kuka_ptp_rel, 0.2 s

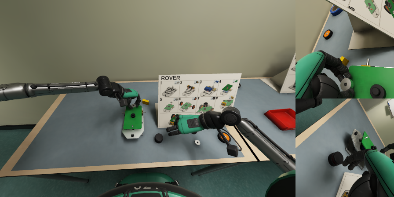R joints -12 49 -2 135 75 -70 -66, 319 -162 882, 27 6 -96, -6 100 5, 80, tips 15 -1 124, 24 94 125, 6 94 126, -10 40 66, -21 39 60. L joints 94 48 -109 109 71 -36 19, 475 67 897, 0 0 -100, -63 78 0, 18, tips 16 -30 124, 24 -63 125, 6 -64 125, -10 -40 63, -21 -39 57. Torso joints 287. Base. Head -2 42. Camera 118 -2 1341, 68 -2 -73, -3 -100 0

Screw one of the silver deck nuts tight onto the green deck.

R: PTP_REL {A1 0.13, A2 -0.01, A3 -0.14, A4 0.00, A5 -0.08, A6 -0.02, A7 0.10}
L: PTP_REL {A1 -1.93, A2 -1.01, A3 2.67, A4 -5.72, A5 20.09, A6 -1.89, A7 -30.99}
L: GRIP(3.4)
L: SET_index({index_x -0.4, index_y 1.5, index_z -0.5})
L: SET_middle({middle_x -0.3, middle_y 1.4, middle_z -0.4})
L: SET_ring({ring_x 0.0, ring_y 0.1, ring_z -1.1})
L: SET_little({little_x 0.0, little_y -0.5, little_z -0.9})
